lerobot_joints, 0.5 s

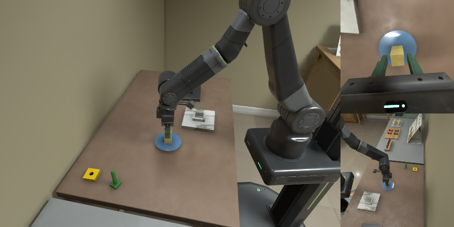R joints 0 40 91 0 49 5, 538 -70 66, 0 0 -100, 10 100 0, 47. Torso joints 482. Camera 579 595 663, -6 -79 -60, -100 6 1
{"j1.pos": 0.5, "j2.pos": 40.1, "j3.pos": 90.9, "j4.pos": -0.3, "j5.pos": 49.1, "j6.pos": 5.4, "grip.pos": 42, "t1.pos": 482.5}

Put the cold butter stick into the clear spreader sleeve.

{"j1.pos": 0.5, "j2.pos": 39.9, "j3.pos": 91.2, "j4.pos": -0.3, "j5.pos": 48.6, "j6.pos": 5.4, "grip.pos": 34, "t1.pos": 482.5}
